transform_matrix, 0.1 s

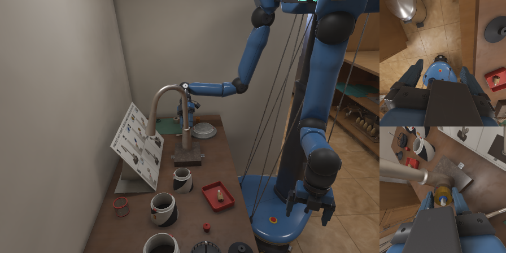R 523 -166 143, 20 68 -71, 57 -67 -48, 48. L 331 520 146, 0 0 -100, 78 -62 0, 94. Base. Camera 804 867 780, -24 -82 -51, -95 30 -4
right matrix: 0.796 0.571 0.200 0.523 0.307 -0.667 0.679 -0.166 0.521 -0.479 -0.706 0.143; gripper: 0.048
left matrix: 0.622 0.783 -0.003 0.331 0.783 -0.622 -0.001 0.520 -0.002 -0.002 -1.000 0.146; gripper: 0.094
base: 0.000 0.000 0.000

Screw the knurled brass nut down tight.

right matrix: 0.485 0.851 0.200 0.523 0.562 -0.479 0.674 -0.166 0.670 -0.214 -0.711 0.143
